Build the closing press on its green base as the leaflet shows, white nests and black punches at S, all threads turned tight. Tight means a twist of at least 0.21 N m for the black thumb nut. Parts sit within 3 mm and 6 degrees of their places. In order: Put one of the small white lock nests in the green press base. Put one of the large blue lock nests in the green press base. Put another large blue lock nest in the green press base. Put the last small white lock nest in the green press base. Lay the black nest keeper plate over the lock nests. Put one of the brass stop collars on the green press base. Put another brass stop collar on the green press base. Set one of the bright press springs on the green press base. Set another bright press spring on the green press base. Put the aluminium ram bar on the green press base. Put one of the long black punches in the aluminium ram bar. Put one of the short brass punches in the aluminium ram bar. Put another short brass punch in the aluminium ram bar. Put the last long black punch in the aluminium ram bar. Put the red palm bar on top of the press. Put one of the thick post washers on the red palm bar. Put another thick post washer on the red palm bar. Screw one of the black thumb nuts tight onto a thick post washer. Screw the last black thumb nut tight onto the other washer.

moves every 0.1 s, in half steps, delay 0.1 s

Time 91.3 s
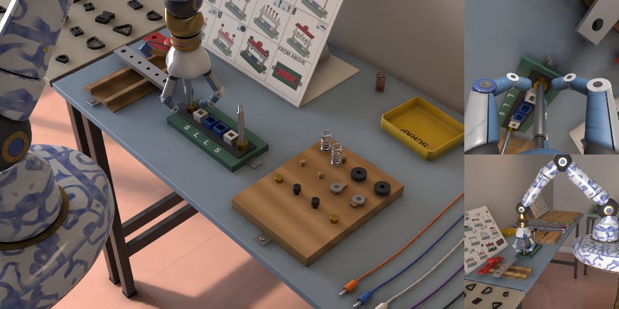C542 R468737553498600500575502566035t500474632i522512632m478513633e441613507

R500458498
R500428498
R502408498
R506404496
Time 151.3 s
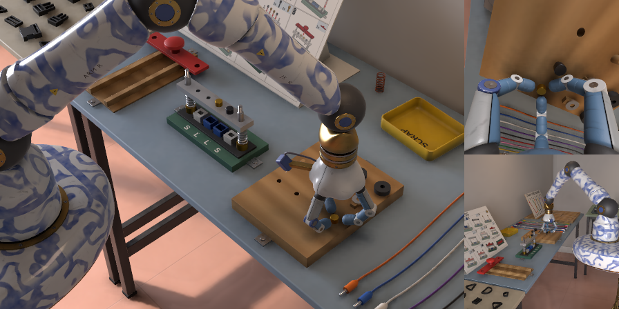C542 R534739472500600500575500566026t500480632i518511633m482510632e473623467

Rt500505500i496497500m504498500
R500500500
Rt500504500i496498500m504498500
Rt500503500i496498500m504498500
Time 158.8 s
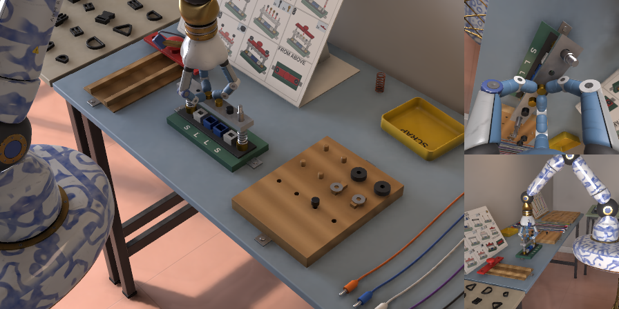C542 R478723541501600499575500566017t500483632i514508632m485508631e439605496

hold
hold
hold
R500480498
R500460498
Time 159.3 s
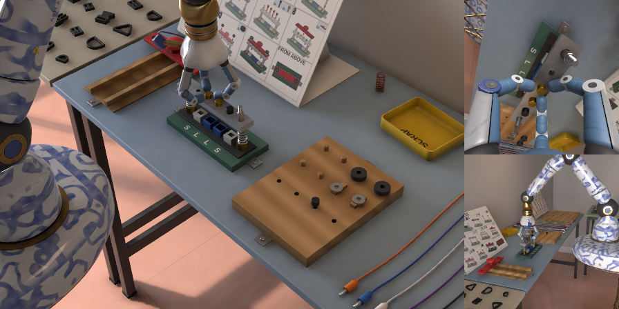C542 R478722541501600499575500566023t500480633i517510632m484510632e439604495

R507444490
R517440479t500499500i501500500m498501500
R534456456
R552478435t500499500
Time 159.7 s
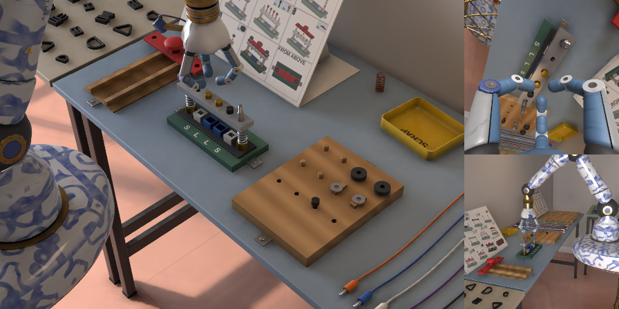C542 R481712538501600500575499566024t500480633i517510632m483510632e436601491

R564494419
R571500412
R571502410
R571502410
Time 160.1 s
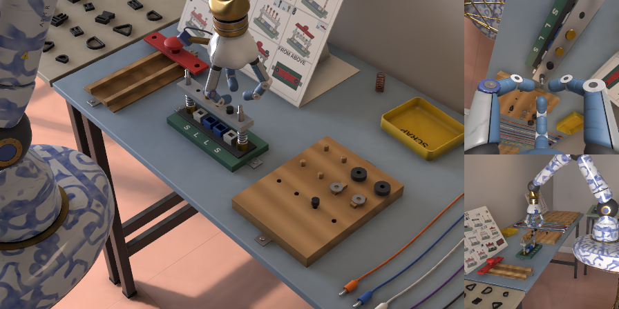C542 R496710519501600500575500566025t500479632i518510632m482511632e441600482

R571510412500500500500
R571520412
R569530414
R569534416e554528469
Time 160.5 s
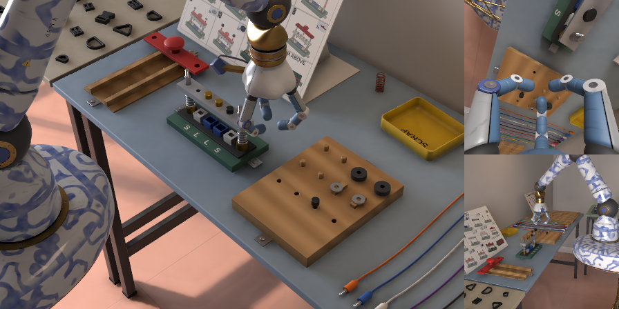C542 R509713503500600500575500566025t500479632i518510632m482511632e447602478

R567536415
R565536417500500500500
R550540435
R535542454
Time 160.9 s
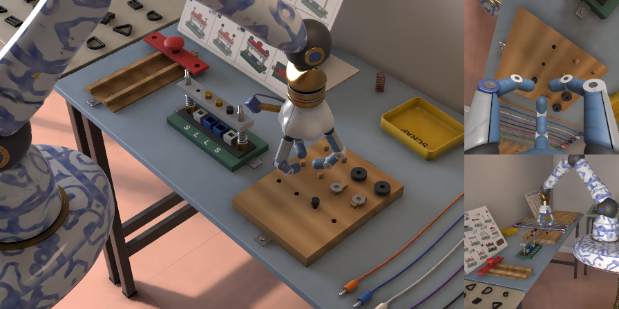C542 R523721485499600501575500566025t500479632i518510632m482511632e459608471

R519536477
R506526492
hold
hold
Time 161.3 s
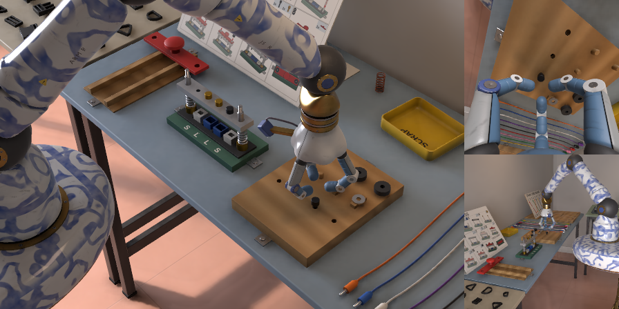C542 R527728481500600500575500566025t500479632i518510632m482511632e465613469

hold
R500500500
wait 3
R502512500
R502526500
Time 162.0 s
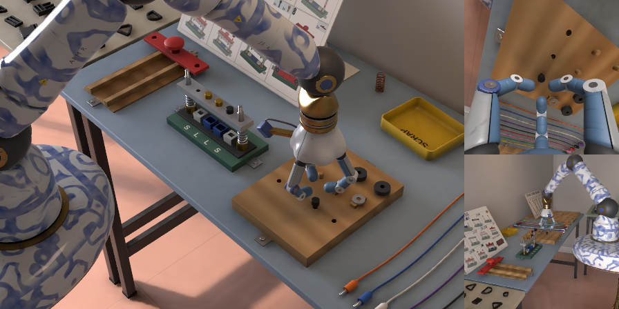C542 R526728481500600500575500566025t500479632i518510632m482511632e465613469

R500534500
R498536500
R500530500
R500520500
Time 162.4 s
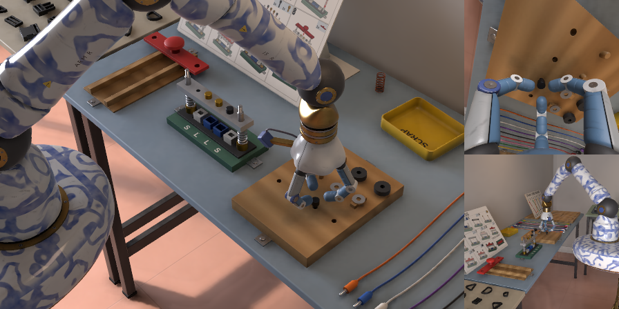C542 R527735481500600500575500566025t500479632i518510632m482511632e468617469

R500508500
R500502500
hold
R500500500t500503500i498499500m502499500
Rt500505500i496498500m504498500
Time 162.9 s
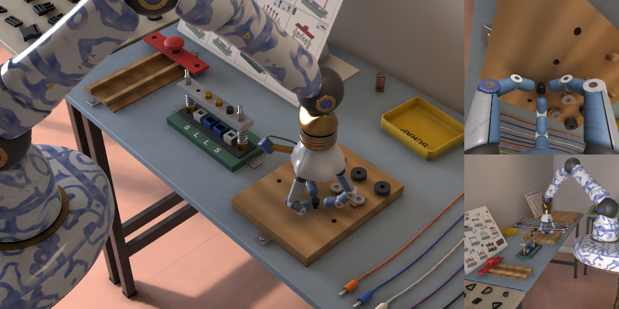C542 R527737481500600500575500566025t500479632i518510632m482511632e469618470

Rt500505500
Rt500504500i496498500m504498500
Rt500504500i496498500m504498500
Rm504498500
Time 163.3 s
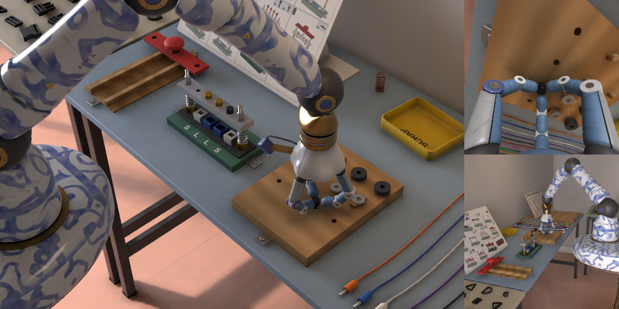C542 R527737481500600500575500566015t500485633i513508632m486508632e469618470

Rt500503497i495496496m505497496
Rt500508494i489493491m511493491
Rt500509493i487492489m513492489
Rt500508495i489494492m510494493
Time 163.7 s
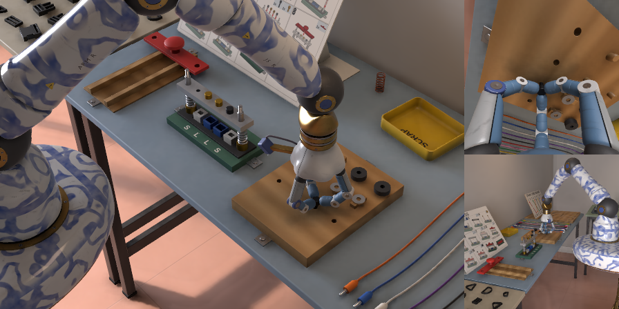C542 R527737481500600500575500566010t500487631i511506631m489507631e469618470

Rt500506496i492495494m507496495
Rt500505496
Ri493496495m507496496
R500496500t500505497m506497496
R500480500
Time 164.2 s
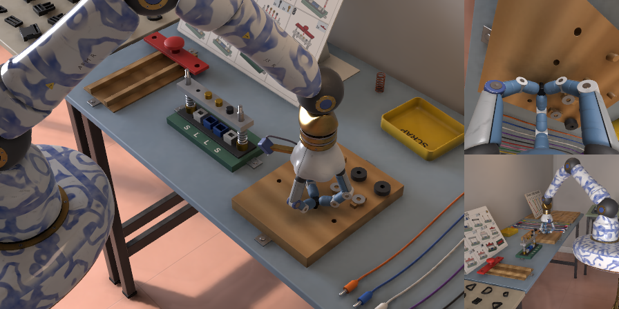C542 R527737481500600500575500566010t500487631i511506631m489506631e469618470

R498462500
R496448506
R487442515
R470444538
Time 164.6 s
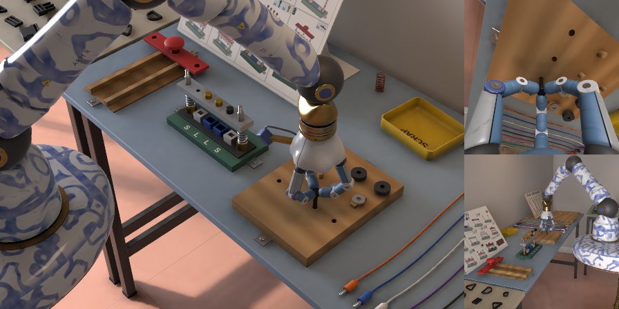C542 R526729482500600500575499566010t500487631i511506631m489506631e464612470

R451448561
R440450575
R438450579t500505496i492495494m507496495
R436448579500500502500t500506495i491495493m508495494
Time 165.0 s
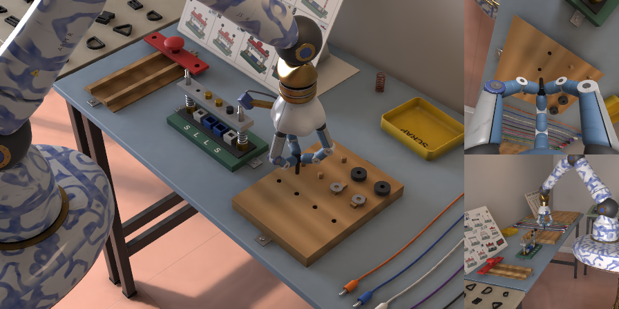C542 R516718495501600500575499566010t500487631i511506631m489506631e452604475

R436448581t500507495i490494492m509495493
R436448581
R435452583t500508495i489494492m510494493
R433464585
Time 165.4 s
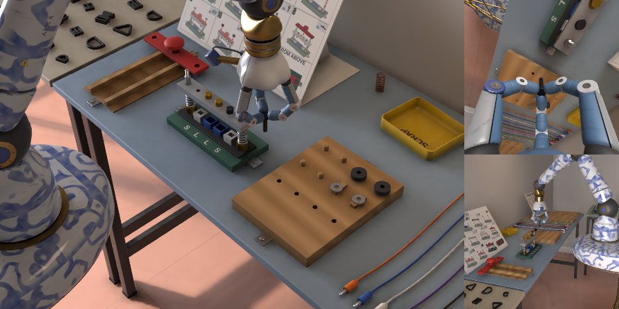C542 R504708509501600500575500566010t500487631i511506631m489506631e444600478

R431480586t500507496i491495494m508495495
R429498588t500508495i490494492m510495493
R429510588t500505497i493496495m506497496
R429518588
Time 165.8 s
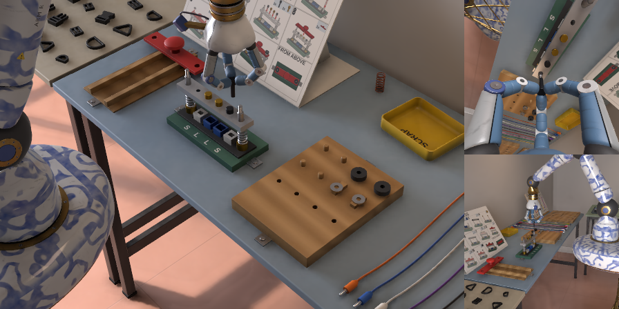C542 R487704530500600500575500566010t500487631i511506631m489506631e436598484

R433522583
R446530565i493495495
R463534546
R481532525t500506496i492495494m508496495
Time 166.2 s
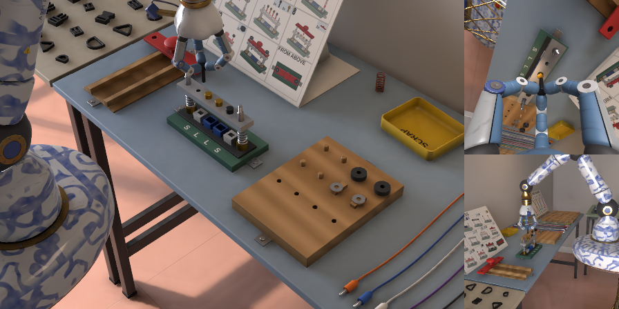C542 R475708544500600499575500566010t500487631i511506631m489506631e434600490

R493524510i491494493m508495494
R500514500
hold
Rt500505496i493496495m506497496
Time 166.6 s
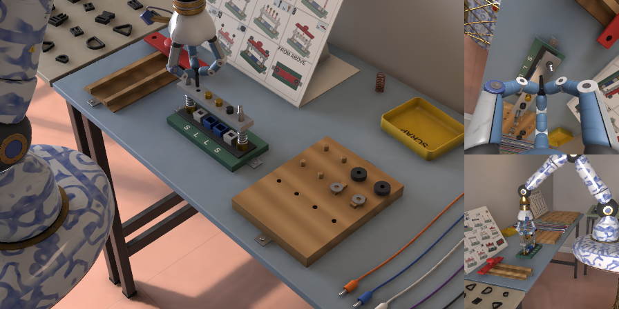C542 R473714547500600500575500566010t500487631i511506631m489506631e436602494

Rt500504497i494496496m505497497
hold
Rt500505497m506497496
hold
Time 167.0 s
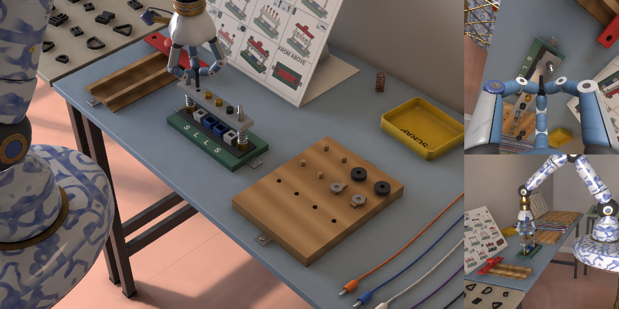C542 R473714547500600500575500566010t500487631i511506631m489506631e436602494

hold
R500502500
R500506498502500498500
R500508498502500496500
R500510498502500496500
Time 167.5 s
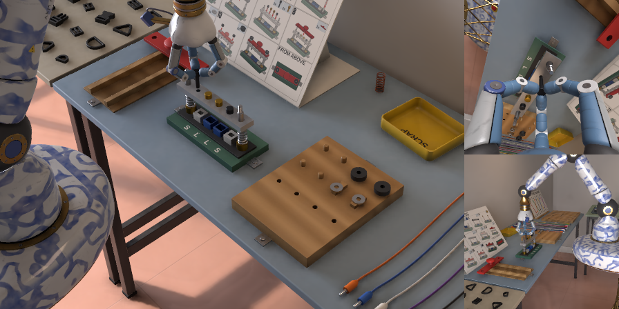C542 R473715547501600501575499566010t500487631i511506631m489506631e435602494

R498510500
R500510502
R500508500
hold
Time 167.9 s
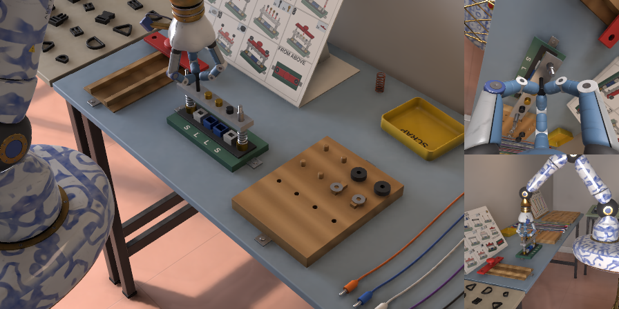C542 R473717547502600501575498566010t500487631i511506631m489506631e436602494

hold
hold
R500512500
R500526500
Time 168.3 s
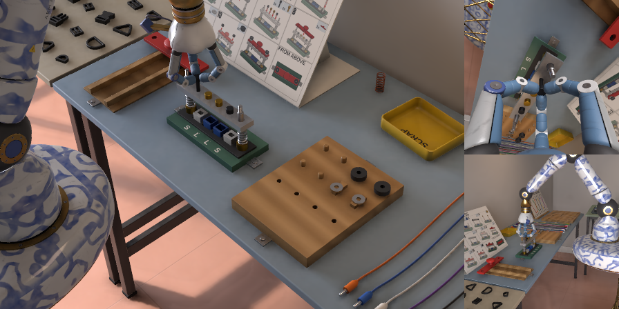C542 R473717547502600501575497566010t500487631i511506631m489506631e436603495

R500530500i493495495
R500522500
R500512500
hold
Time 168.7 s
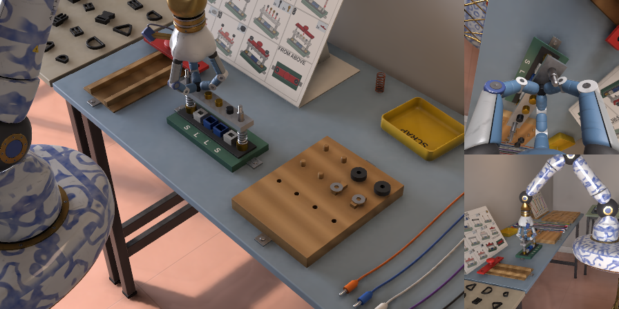C542 R473723547502600501575498566010t500487631i511506631m489506631e438605497

hold
hold
Rt500503498i496498497m503498498
Rt500499500i499500500m501500500
Ri501500500m499500500
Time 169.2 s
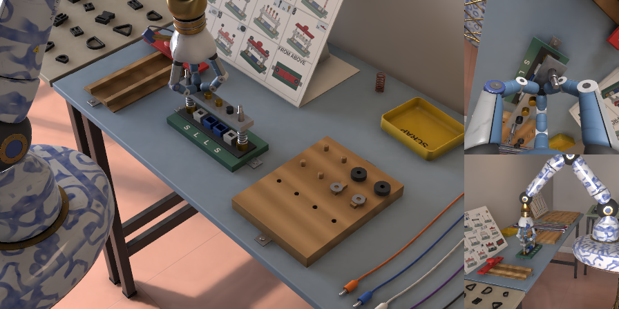C542 R473723547502600501575498566010t500487631i511506631m488506631e438605497

Rt500498500i502501500m499501500
Rt500498500m498501500
Rt500497500i502501500m498502500
Rt500497500i503502500m497502500
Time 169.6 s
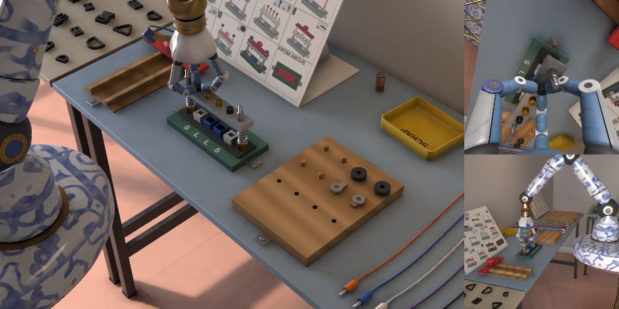C542 R473723547502600501575498566014t500484632i513507631m487507631e438605497

Ri503502501m497502501
Rt500498501
Ri502501501m498501501
hold
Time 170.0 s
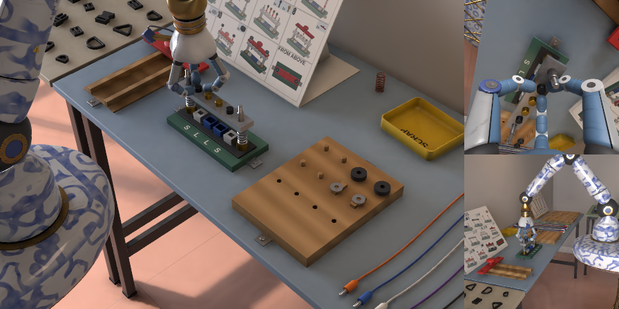C542 R473723547502600501575498566021t500481632i516509632m484509632e438605497

hold
R500482500
R498462500i500501500
R496446508
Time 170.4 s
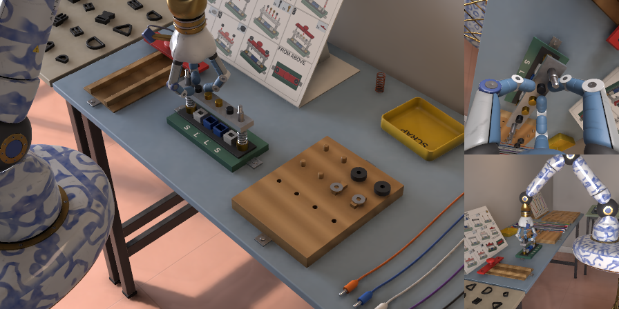C542 R473722547502600501575498566023t500480633i517509632m483510632e437604496

R493442522t500497500i502502500m498501500
R487456547t500492500i507504500m493504500
R480476573t500487501i511506501m489507501
R475494593500500502500
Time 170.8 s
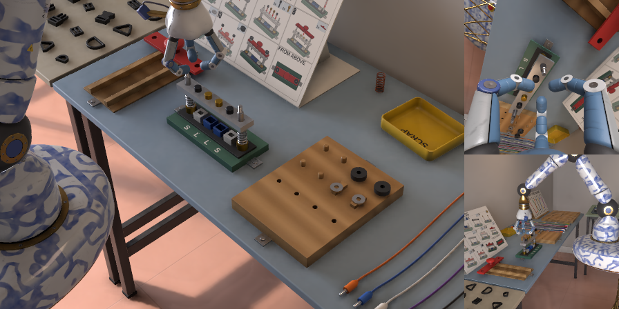C542 R471711554502600501575497566032t500475633i521512632m479512632e434603497

R472502603500500502500
R470510605
R470516605500500500500
R470522605
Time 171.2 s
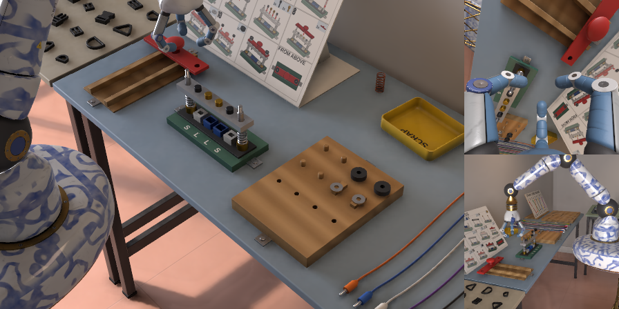C542 R465711575501600500575499566049t500467634i528516633m472517633e434613511

R470524605502500502500
R471522601
R473522595
R478530577502500500500
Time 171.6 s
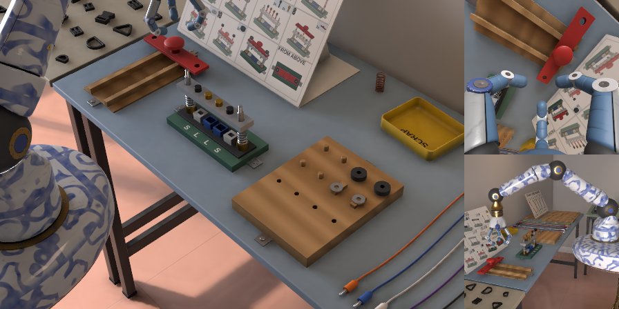C542 R459715594500600500575500566049t500467634i528516633m472517633e434625522

R485536551
R495532526
R500524508
R500512502
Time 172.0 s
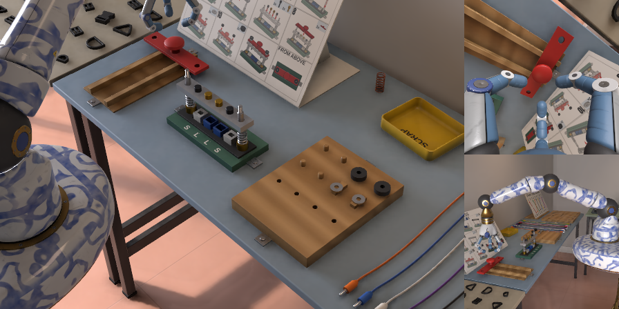C542 R456723606500600500575500566049t500467634i528516633m472517633e433639531

R500504500
hold
hold
hold
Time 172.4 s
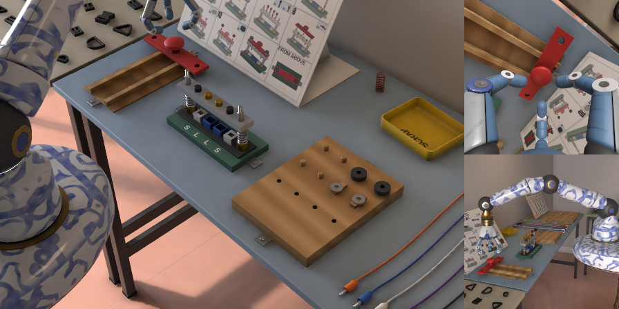C542 R456724606500600500575500566049t500467634i528516633m472517633e433639531

hold
hold
R502514500
R502530498
R502544498
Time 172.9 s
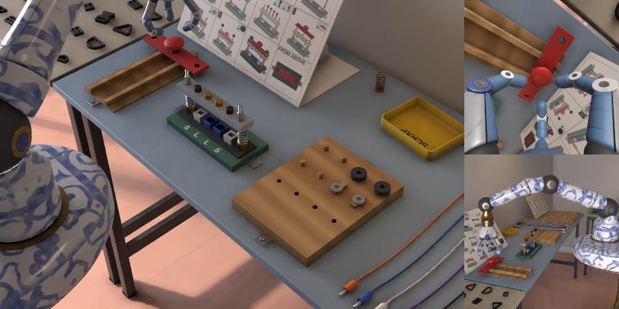C542 R456727606500600500575500566049t500467634i528516633m472517633e433640531

R502550498
R502552498
R502544498
R500532498
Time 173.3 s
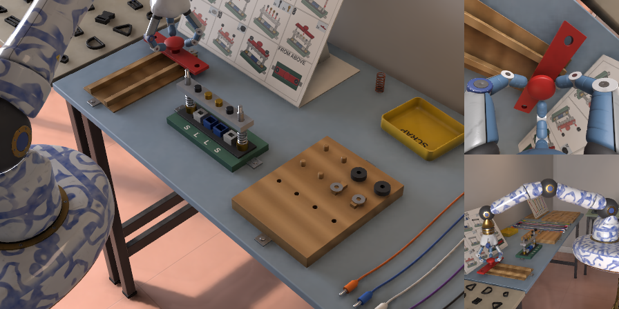C542 R456737606500600500575500566049t500467634i528516633m472517633e434645533

R500520500
R500510500
hold
R500500500
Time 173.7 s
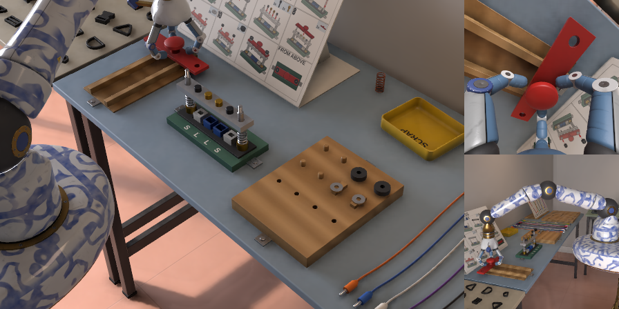C542 R456740606500600500575500566049t500467634i528516633m472517633e434646533

Rt500503499i498499499m502498499
Rt500509499i493496499m507495499
Rt500512499i490494499m510494499
Ri489494500m510494500
Rt500506500i490494500m510495500
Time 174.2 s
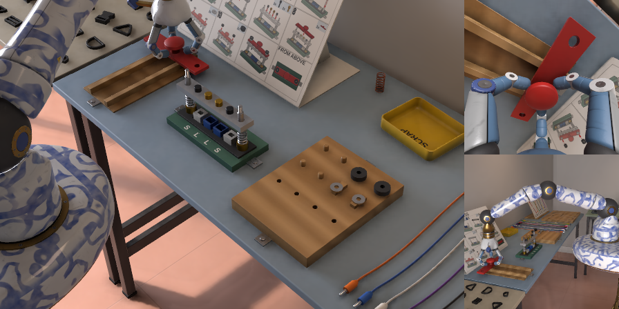C542 R456740606500600500575500566036t500475633i523513633m477513632e434646533

Rt500504500i496497500m504498500
Rt500502500i496498500m504498500
Rt500502500
Rt500502497i494497496m506497496
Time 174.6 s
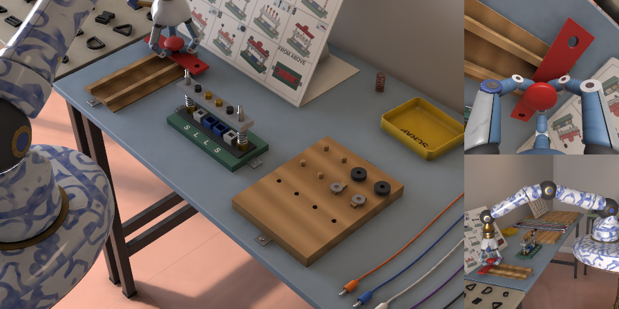C542 R456740606500600500575500566020t500481633i515509633m485509633e434646533

Rt500509493i485491488m515491488
Rt500515489i478487480m521488481
Rt500513491i481489484m519489484
Rt500512492i482490485m518490485
Ri483490486m517490486
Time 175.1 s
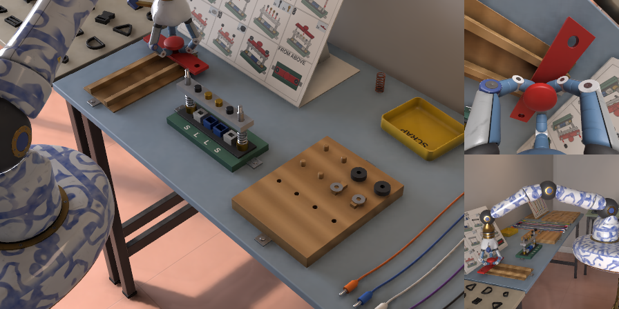C542 R456740606500600500575500566016t500482631i513507632m486508631e434646533

Rt500511493i483491487m516491487
Ri484491488m516491488
Rt500510494
R500490498i485491489m515491489
R500474498
R505458484
R514450463t500509494i486492489m514492489
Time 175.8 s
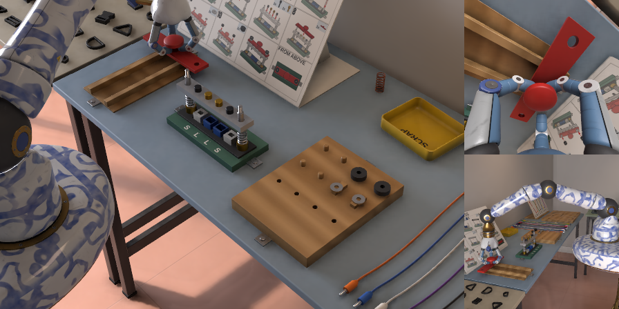C542 R456738606500600500575500566016t500482631i513507632m486508632e434645533

R523446441t500509495m514492490
R528442423498500500500i487492490m513492490
R531442416t500508495
R531440414
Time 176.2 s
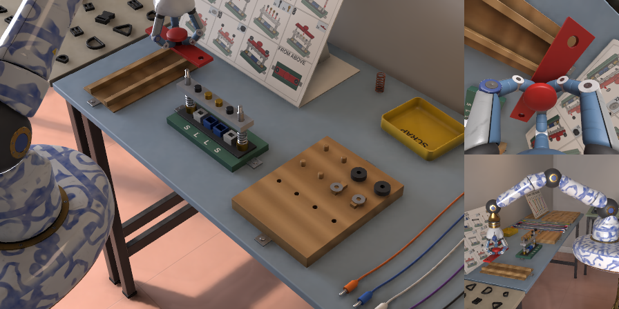C542 R460727595500600501575499566016t500482631i513507632m486508632e436630524

R531440412
R531442412
R533446410
R533452408
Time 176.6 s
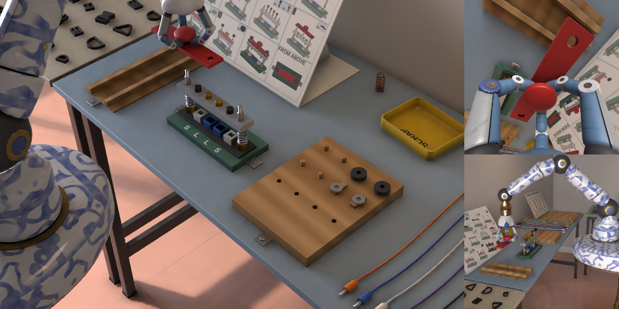C542 R468714574500600501575499566016t500481631i513507632m486507632e436611507

R535462404
R535474400
R537484400
R535488404
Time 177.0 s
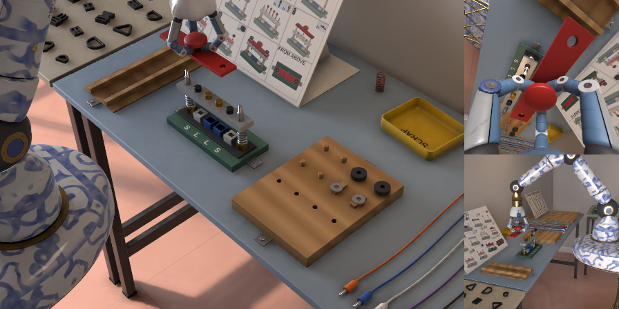C542 R474707557500600501575499566016t500481631i513507632m486507632e436603496

R528496419
R519510443
R512520469
R507522486
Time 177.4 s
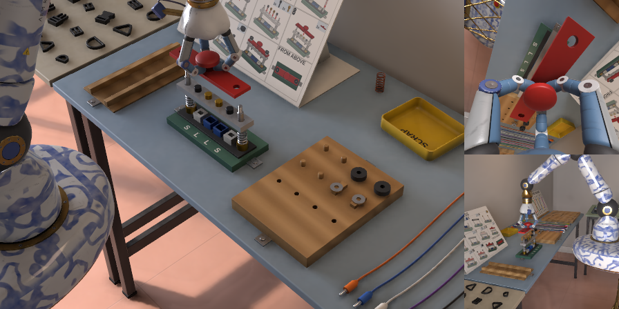C542 R480707539500600501575500566016t500481631i513507632m486507632e436599488

R502516496
hold
hold
hold
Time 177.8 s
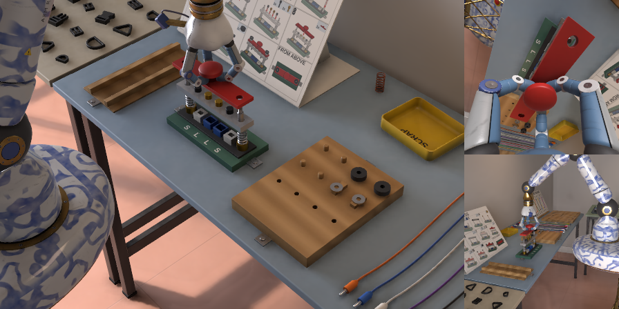C542 R481710538500600500575500566016t500481631i513507632m486507632e437600488

R500500500
hold
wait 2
R500506502
R500512504500502502500
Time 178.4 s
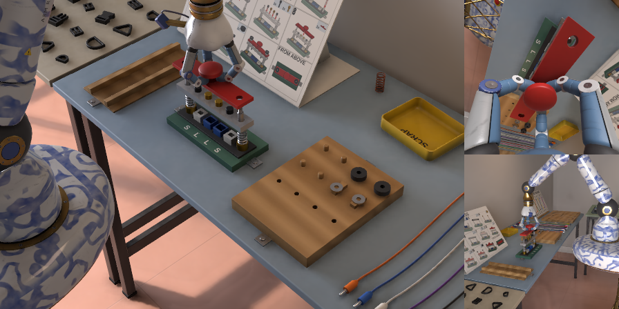C542 R481710538500600500575500566016t500481631i513507632m486507632e437600488

R500514502
R500514500500500500500
R500514500
R500512500
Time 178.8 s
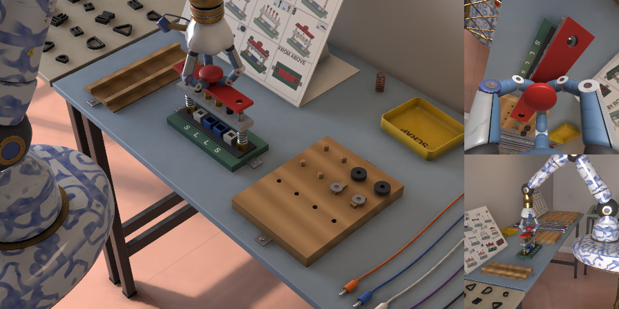C542 R481714539499600500575501566016t500481631i513507632m486507632e438602490

R500506500
hold
hold
hold
